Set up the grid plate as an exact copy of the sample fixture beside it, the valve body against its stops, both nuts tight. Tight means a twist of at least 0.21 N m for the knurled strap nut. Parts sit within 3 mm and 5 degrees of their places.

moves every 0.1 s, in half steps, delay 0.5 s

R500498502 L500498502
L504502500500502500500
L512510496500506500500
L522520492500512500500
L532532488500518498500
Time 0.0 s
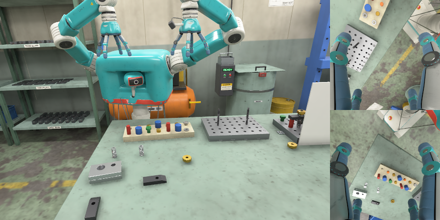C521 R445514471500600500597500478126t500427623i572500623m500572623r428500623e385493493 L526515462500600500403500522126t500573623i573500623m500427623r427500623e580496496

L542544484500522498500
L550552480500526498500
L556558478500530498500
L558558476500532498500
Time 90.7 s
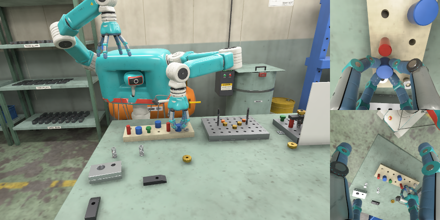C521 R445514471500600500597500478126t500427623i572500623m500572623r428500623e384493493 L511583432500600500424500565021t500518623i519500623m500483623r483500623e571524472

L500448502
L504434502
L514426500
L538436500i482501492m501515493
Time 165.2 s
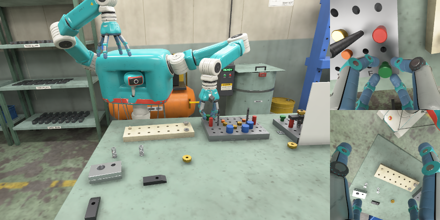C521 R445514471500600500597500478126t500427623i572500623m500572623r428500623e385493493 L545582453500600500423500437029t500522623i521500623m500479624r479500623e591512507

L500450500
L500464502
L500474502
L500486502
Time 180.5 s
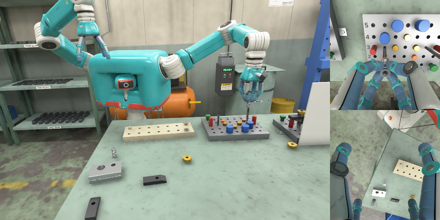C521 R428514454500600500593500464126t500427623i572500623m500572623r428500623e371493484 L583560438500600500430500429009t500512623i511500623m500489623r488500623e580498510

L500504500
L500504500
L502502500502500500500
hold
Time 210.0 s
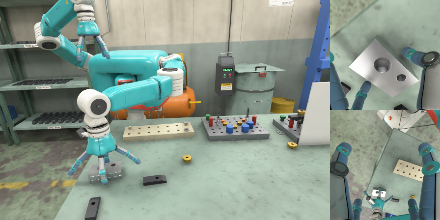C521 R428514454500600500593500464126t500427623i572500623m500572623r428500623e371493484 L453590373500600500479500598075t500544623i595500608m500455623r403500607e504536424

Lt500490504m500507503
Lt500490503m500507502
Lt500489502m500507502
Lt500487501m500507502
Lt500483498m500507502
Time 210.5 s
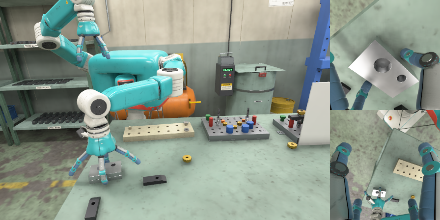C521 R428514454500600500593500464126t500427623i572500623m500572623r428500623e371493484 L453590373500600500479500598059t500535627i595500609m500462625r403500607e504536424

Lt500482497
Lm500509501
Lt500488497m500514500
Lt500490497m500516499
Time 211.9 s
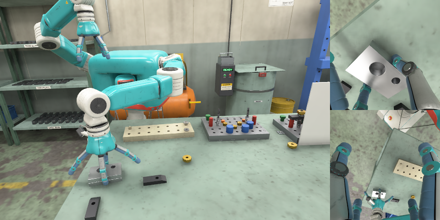C521 R428514454500600500593500464126t500427623i572500623m500572623r428500623e371493484 L453588373500600500479500598051t500523630i595500609m500459630r403500607e504535424

L500484502
hold
hold
hold
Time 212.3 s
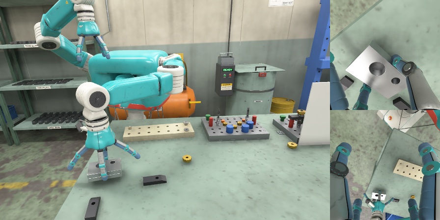C521 R428514454500600500593500464126t500427623i572500623m500572623r428500623e371493484 L453584373500600500479500598051t500523630i595500609m500459630r403500607e504533424

L506484508500496500500
L512472512500490500500
L520456518498484500500
L528446522498480500500
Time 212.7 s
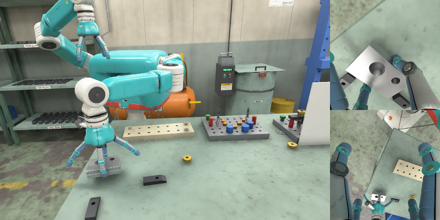C521 R428514454500600500593500464126t500427623i572500623m500572623r428500623e371493484 L453582373500600500479500598051t500523630i595500609m500459630r403500607e504532424

L536442526500474500500
L544444528502470500500
L548456524500468500500
L548472522500466500500
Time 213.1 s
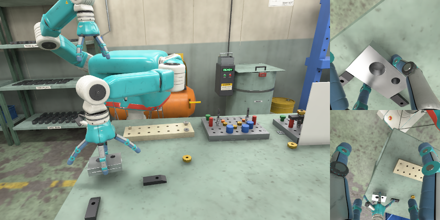C521 R428514454500600500593500464126t500427623i572500623m500572623r428500623e371493484 L455579374500600500474500597051t500523630i595500609m500459630r403500607e508530424

L550484522500466500500
L552486522500466500500
L552486522500466500500
L550488522500466500500
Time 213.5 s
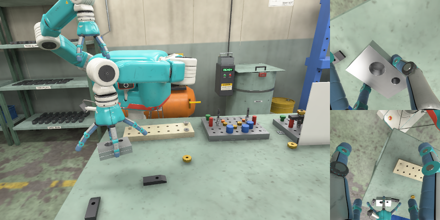C521 R428514454500600500593500464126t500427623i572500623m500572623r428500623e371493484 L464567380500600499452501588051t500523630i595500609m500459630r403500607e520525425

L550488520500466500500
L550488520500468500500
L552488522500466500500
L552488522502466500500
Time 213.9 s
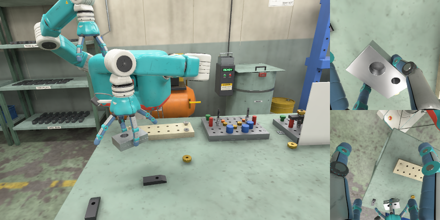C521 R428514454500600500593500464126t500427623i572500623m500572623r428500623e371493484 L474565384500600499434501575051t500523630i595500609m500459630r403500607e532523428

L552486522502466500500
L550484520500466500500
L550486520500468500500
L552486522500468500500
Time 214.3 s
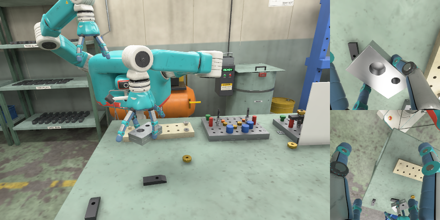C521 R428514454500600500593500464126t500427623i572500623m500572623r428500623e371493484 L486564389500600499415501553051t500523630i595500609m500459630r403500607e543522432

L552488522500466500500
L554488522500466500500
L554488522500466500500
L552486520500466500500
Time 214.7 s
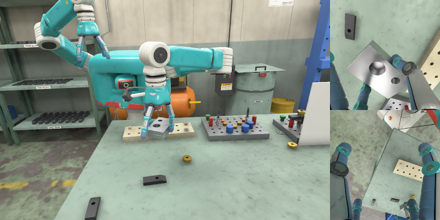C521 R428514454500600500593500464126t500427623i572500623m500572623r428500623e371493484 L495562392500600500405500532051t500523630i595500609m500459630r403500607e553520438

L550488520500466498500
L548488520500466498500
L546490522500468500500
L546492522502466500500
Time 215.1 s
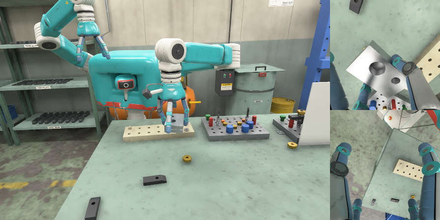C521 R428514454500600500593500464126t500427623i572500623m500572623r428500623e371493484 L507560397500600500400500508051t500523630i595500609m500459630r403500607e562518445

L546492522502466500500
L546492520500466498500
L546494522500466498500
L546494522500466498500
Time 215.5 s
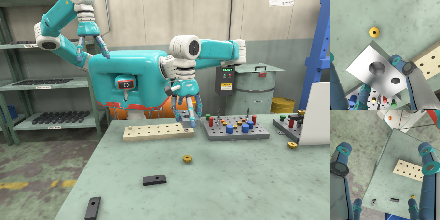C521 R428514454500600500593500464126t500427623i572500623m500572623r428500623e371493484 L519559401500600500402500479051t500523630i595500609m500459630r403500607e569516454

L544494522500468500500
L544496522500468500500
L544496522502466498500
L544496522502466498500
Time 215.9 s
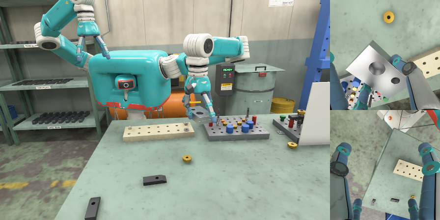C521 R428514454500600500593500464126t500427623i572500623m500572623r428500623e371493484 L529559406501600501411501454051t500523630i595500609m500459630r403500607e574513462

L544496520500466500500
L544494520500466500500
L544492522500466498500
L544494522500466498500
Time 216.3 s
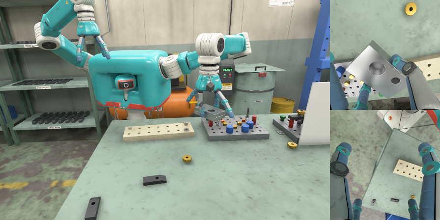C521 R428514454500600500593500464126t500427623i572500623m500572623r428500623e371493484 L539559410501600501425502433051t500523630i595500609m500459630r403500607e578510470

L546494522500466498500
L546494522502466500500e508494534
L544494522502466500500
L542494524500466498500
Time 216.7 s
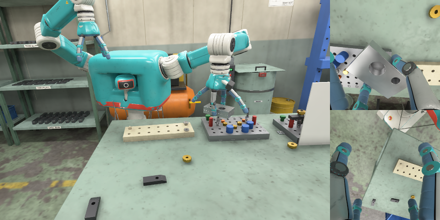C521 R428514454500600500593500464126t500427623i572500623m500572623r428500623e371493484 L547559414501600502442502418051t500523630i595500609m500459630r403500607e580507479

L538496534500468498500
L534496542500468500500
L528496544500470500500
L520496542500476500500
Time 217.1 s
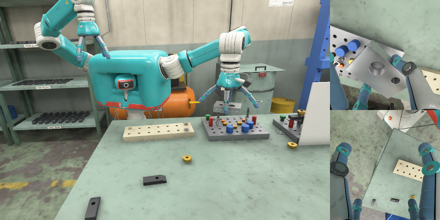C521 R428514454500600500593500464126t500427623i572500623m500572623r428500623e371493484 L557559418501600503465503406051t500523630i595500609m500459630r403500607e581505486

L512502530500484500500
L506512518500490500500
L502522508
L500528502
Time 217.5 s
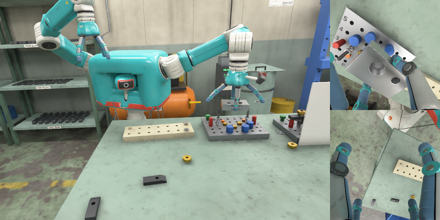C521 R428514454500600500593500464126t500427623i572500623m500572623r428500623e371493484 L565559426501600503490503401051t500523630i595500609m500459630r403500607e582502496

L502530500
L502530500
L500526502
L500520502
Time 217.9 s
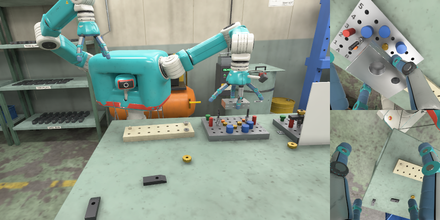C521 R428514454500600500593500464126t500427623i572500623m500572623r428500623e371493484 L567562431500600503501503400051t500523630i595500609m500459630r403500607e581501501

L500510502
hold
hold
hold
